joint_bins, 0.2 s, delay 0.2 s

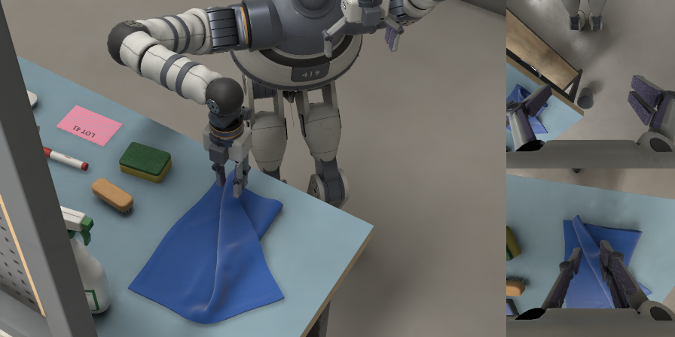R joints 157 47 62 91 -62 -93 77, 442 -267 946, 3 2 -100, 63 78 3, 30. L joints 167 18 90 89 -38 -106 79, 280 38 1093, 0 0 -100, 0 100 0, 120. Torso joints 372. Camera 1491 -454 2233, -63 14 -76, 22 98 0

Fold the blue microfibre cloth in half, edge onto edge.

121 118 131 103 125 137 90 75 128 128 128 128 128 128 128 255 128
